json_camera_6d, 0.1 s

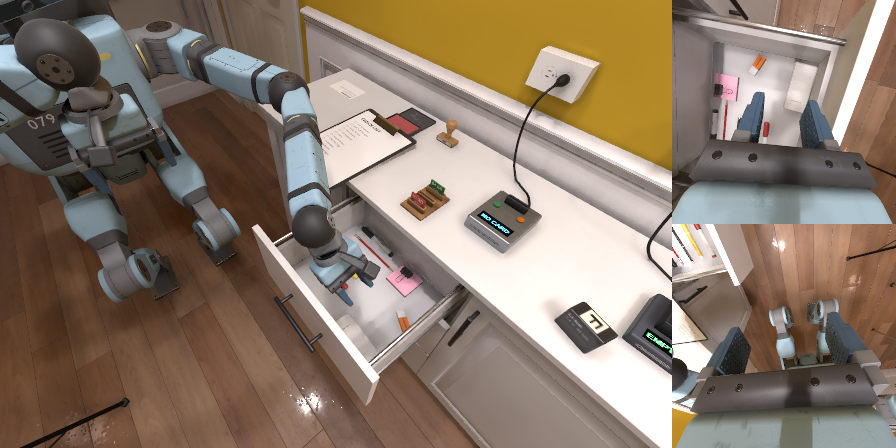R -325 -91 508, 2 63 78, -79 49 -37, 94. L 39 133 645, 46 73 50, -74 63 -24, 46. Camera 818, -2 -63 -78
{"right": {"position": [-0.325, -0.091, 0.508], "rotation": [0.611, 0.610, -0.505, -0.791, 0.485, -0.372], "gripper": 0.094}, "left": {"position": [0.039, 0.133, 0.645], "rotation": [0.486, 0.262, -0.834, -0.743, 0.626, -0.237], "gripper": 0.046}}

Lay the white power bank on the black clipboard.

{"right": {"position": [-0.325, -0.090, 0.508], "rotation": [0.611, 0.610, -0.504, -0.791, 0.485, -0.372], "gripper": 0.094}, "left": {"position": [0.066, 0.158, 0.678], "rotation": [0.489, 0.198, -0.850, -0.768, 0.560, -0.311], "gripper": 0.046}}
